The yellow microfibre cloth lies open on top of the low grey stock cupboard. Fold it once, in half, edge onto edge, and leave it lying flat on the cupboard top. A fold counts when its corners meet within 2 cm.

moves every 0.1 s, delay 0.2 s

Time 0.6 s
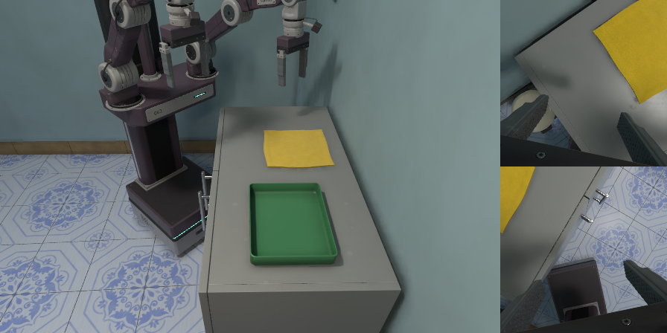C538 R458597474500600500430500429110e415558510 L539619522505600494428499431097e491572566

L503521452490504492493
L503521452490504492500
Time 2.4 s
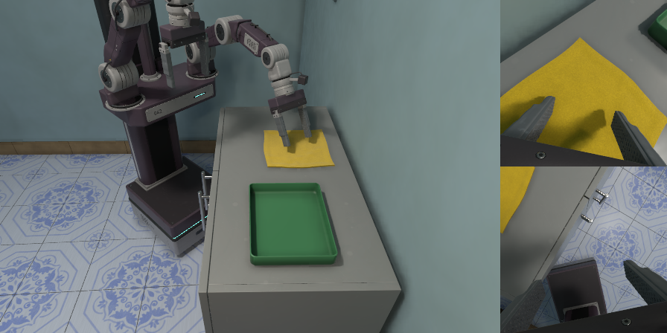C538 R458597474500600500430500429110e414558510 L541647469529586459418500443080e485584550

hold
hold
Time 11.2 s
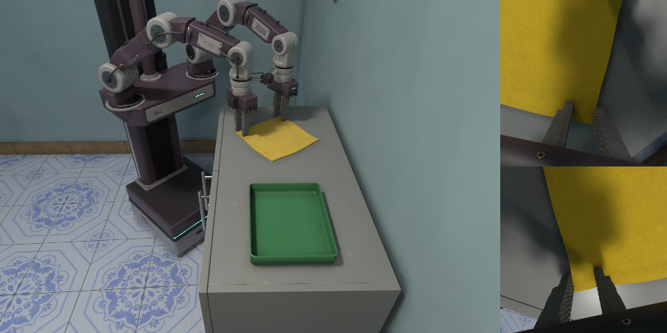C538 R495654493500600500557500418030e437574515 L530654517500600500443500582030e487571563

R499502501500500500490 L498503501500500500490
R498502502500500500490 L498503502501500500490
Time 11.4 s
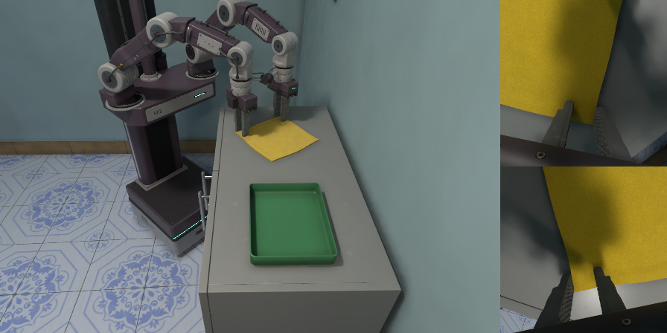C538 R495654493500600500557500418030e437574515 L530654517500600499443501582030e487571563

R498503502501500500490 L498503502501500500490
R498502502501500501490 L498503502
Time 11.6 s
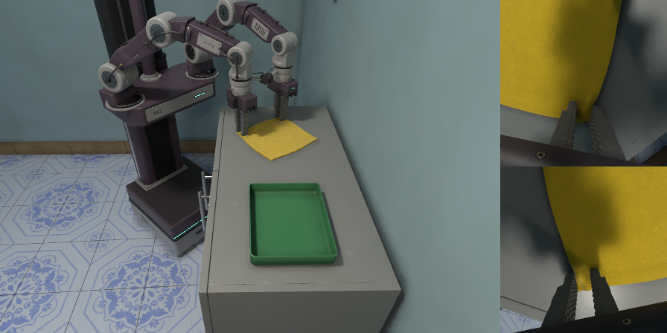C538 R495654493500600499557499418020e437574515 L530654518500600499443501582020e487571563

R498502502500500501492 L498503502500500501490
R498502502500500500495 L498503502500500501494
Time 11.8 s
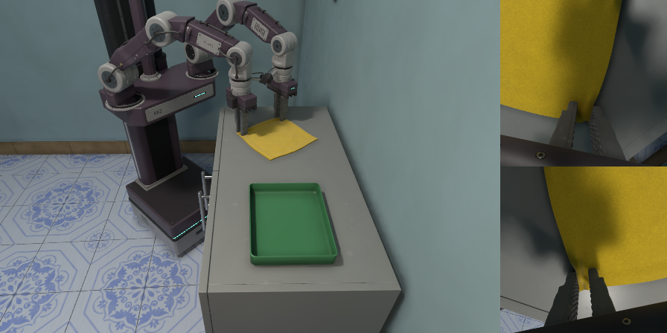C538 R495654493501600500557499418011e436573515 L530654518501600500443501582020e487571563

R498502502501500500495 L498503503501500500495
R498502502 L498503503501500500495
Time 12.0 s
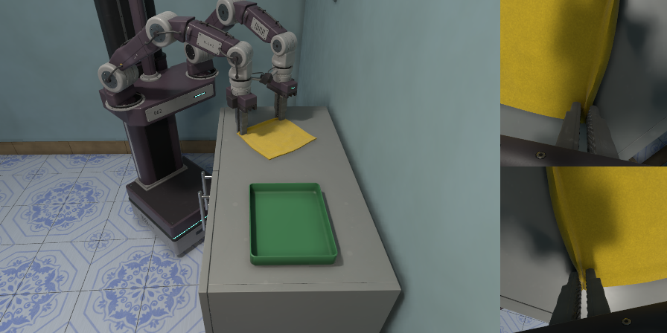C538 R495654493500600499557499418009e436573516 L530654518501600499443501582011e487571563

L498503503
hold
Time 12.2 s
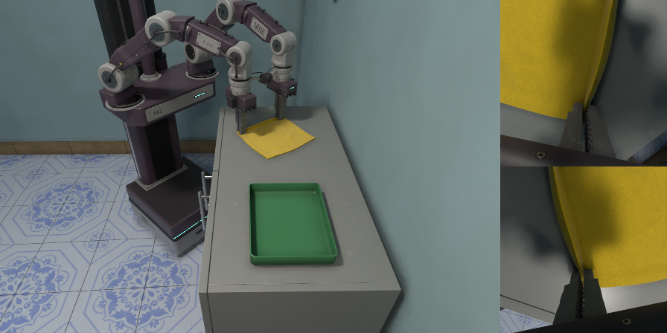C538 R495654493501600500557499418004e436573516 L530654518501600499443501582007e487570563

R498502501500500501490
hold
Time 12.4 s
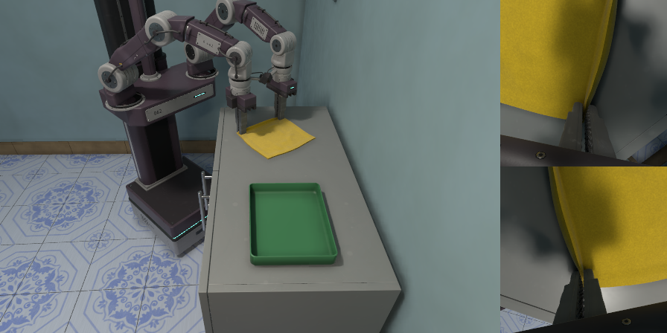C538 R495654494501600500557500418004e436573516 L530654518501600499443501582007e486570563

hold
R499492500500500500500 L500495500
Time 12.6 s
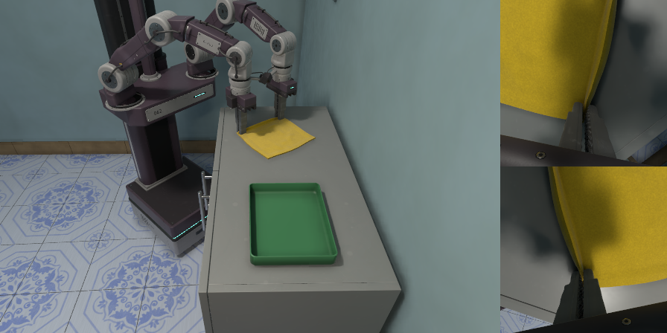C538 R495654494500600500557500418004e436573516 L529654518501600499443501582007e486570564

R501482497499500499500 L502487498
R507473489496500498500 L507477490498501499490
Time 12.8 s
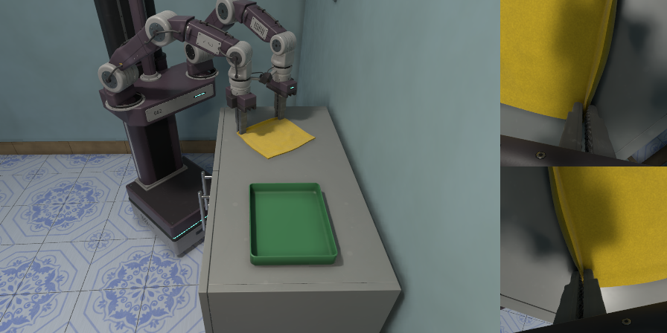C538 R495654494500600500557500418004e436573516 L529653518501600499443501582006e486570564

R512470482494500496500 L513471482494501496500
R516474475492500495500 L518474475492500494500
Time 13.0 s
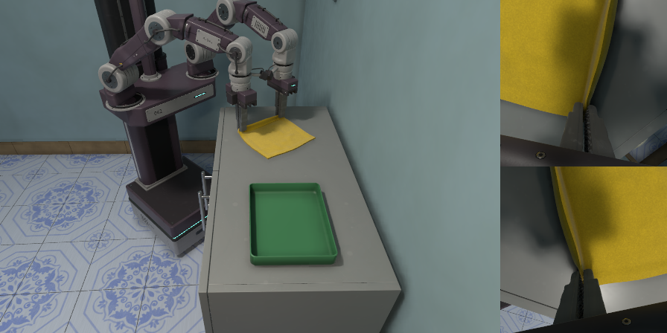C538 R496649493501600499557498418004e435572516 L530650518500600499443501582006e486570563

R520482470491500494500 L520483470491499494500
R522496467490500493500 L522496468491500493500
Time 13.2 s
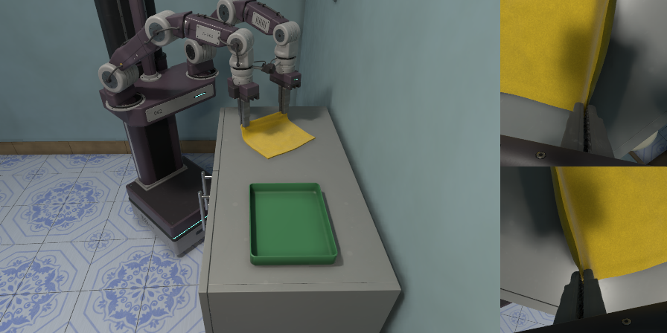C538 R499643488505600494557493418004e436573516 L534644513503600495443506582004e487571563

R521507469491500493500 L522507469491500493500
R518511474492500494500 L518511473492500494500
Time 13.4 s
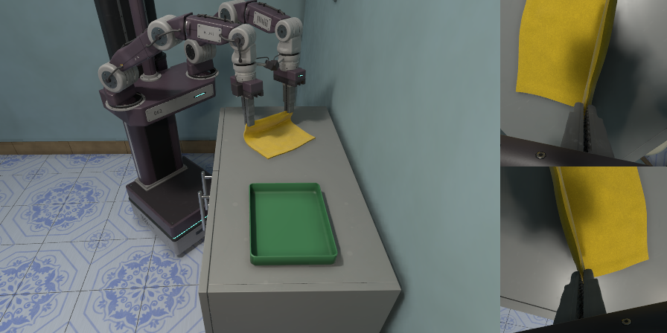C538 R503640482508599488557485419004e438575514 L538641507507599488443514581004e488574561

R514510479493500495500 L514510479493500495500
R508506488 L508505488495500497500
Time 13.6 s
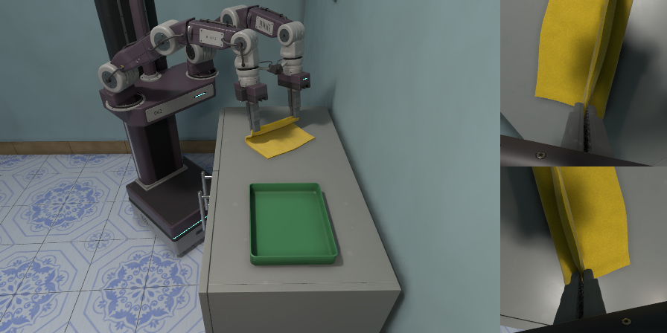C538 R506642477512598484556480420004e439579513 L541643502511598484444519581004e490578559

hold
hold
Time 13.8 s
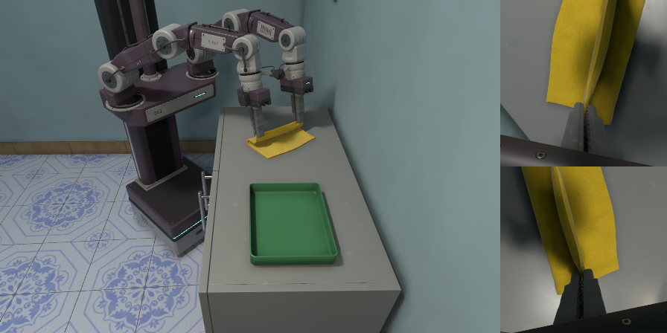C538 R510644472515597479556474421004e441581512 L545645497514597480445524580004e491580557

R499499501499500499500 L499499501
hold
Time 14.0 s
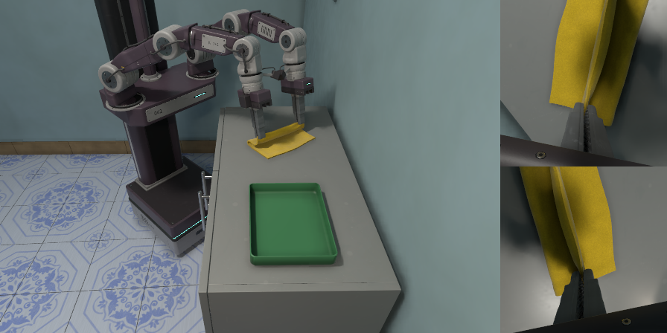C538 R511644471516596478555473421004e441582511 L545646496515596478445526579004e491581557

hold
hold
